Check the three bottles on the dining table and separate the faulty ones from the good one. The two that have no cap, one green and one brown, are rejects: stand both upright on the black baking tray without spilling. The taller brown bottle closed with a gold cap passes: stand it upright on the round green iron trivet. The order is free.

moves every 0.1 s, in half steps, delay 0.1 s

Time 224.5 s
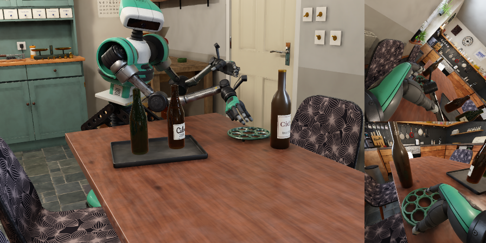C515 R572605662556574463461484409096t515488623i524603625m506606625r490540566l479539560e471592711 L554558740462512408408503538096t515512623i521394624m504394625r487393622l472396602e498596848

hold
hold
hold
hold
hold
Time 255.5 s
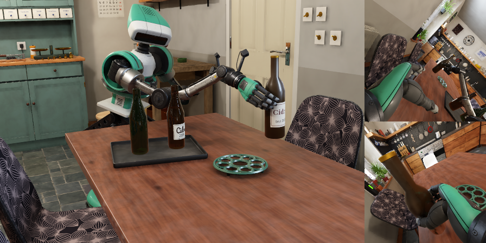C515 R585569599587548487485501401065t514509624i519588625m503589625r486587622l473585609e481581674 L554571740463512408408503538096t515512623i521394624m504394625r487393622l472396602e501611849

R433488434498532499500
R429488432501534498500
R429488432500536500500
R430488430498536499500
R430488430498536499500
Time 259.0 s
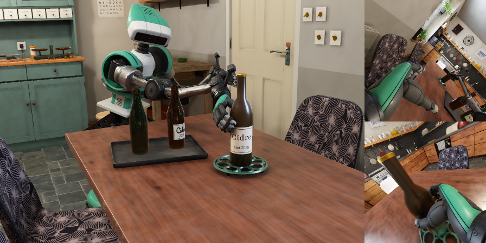C515 R550578558562548438429500429073t516505624i520592625m503593626r486591622l473588609e477570664 L554571740463512408408503538096t515512623i521394624m504394625r487393622l472396602e501611849

Rt499485499i501509500m501512500r501512500l499514494
Rt499490499i501506499l500510495
Ri501504499m500503500r500506500l500506497
Rr500504500
hold
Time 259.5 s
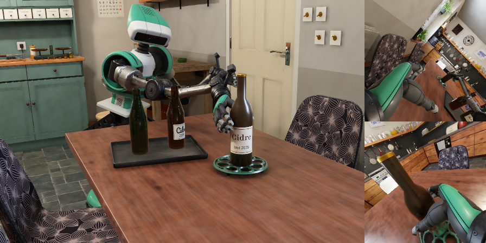C515 R550579558562548438429500429096t515488623i521605624m504606625r487605622l472604602e477570664 L554571740463512408408503538096t515512623i521394624m504394625r487393622l472396602e501611849

hold
R499500502
R501504503501500498500
R502506501
R500500500
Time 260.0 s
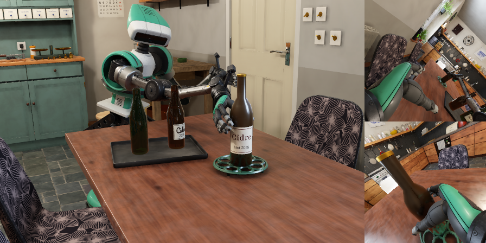C515 R550579559562548438429500429096t515488623i521606624m504606625r487607622l472604602e477570664 L554571740463512408408503538096t515512623i521394624m504394625r487393622l472396602e501611849

hold
R498496499
R500496500
R500494500
R495494507
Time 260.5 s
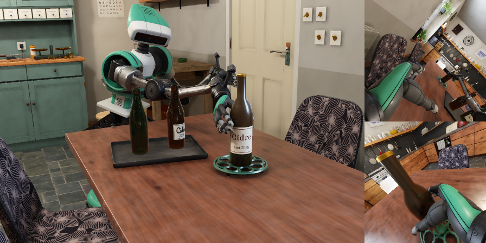C515 R550579558562548438429500429096t515488623i521606624m504606625r487607622l472604602e477570664 L554571740463512408408503538096t515512623i521394624m504394625r487393622l472396602e501611849

R487492516
R474492526
R464488539
R454480552
R451472564
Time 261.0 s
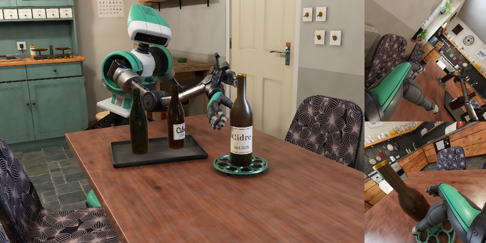C515 R543576565562548438429500429096t515488623i521606624m504606625r487607622l472604602e472583665 L554571740463512408408503538096t515512623i521394624m504394625r487393622l472396602e501611849

R457466564
R471460557
R484462547500502500500
R491470535
R495482522
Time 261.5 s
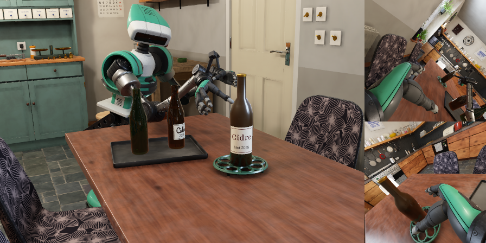C515 R534567580562548438429500430096t515488623i521606624m504606625r487607622l472604602e467595669 L554571740463512408408503538096t515512623i521394624m504394625r487393622l472396602e501611849

hold
hold
hold
R500498500
hold
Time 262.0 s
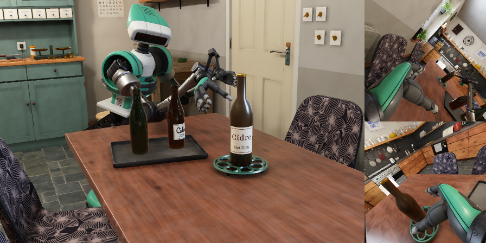C515 R534566581562548438429500430096t515488623i521606624m504606625r487607622l472604602e467596670 L554571740463512408408503538096t515512623i521394624m504394625r487393622l472396602e501611849

hold
hold
hold
hold
hold
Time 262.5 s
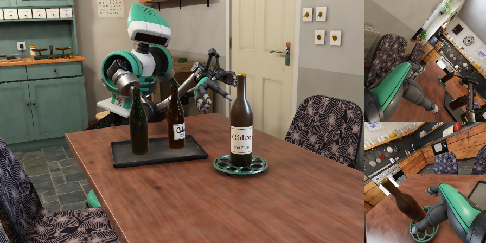C515 R534566581562548438429500430096t515488623i521606624m504606625r487607622l472604602e467596670 L554571740463512408408503538096t515512623i521394624m504394625r487393622l472396602e501611849

hold
hold
hold
hold
hold
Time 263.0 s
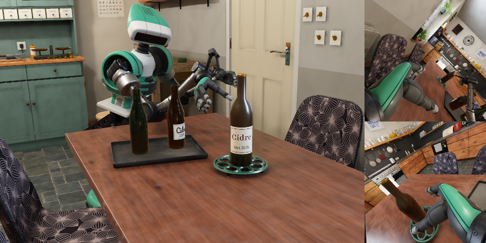C515 R534566581562548438429500430096t515488623i521606624m504606625r487607622l472604602e467596670 L554571740463512408408503538096t515512623i521394624m504394625r487393622l472396602e501611849

done
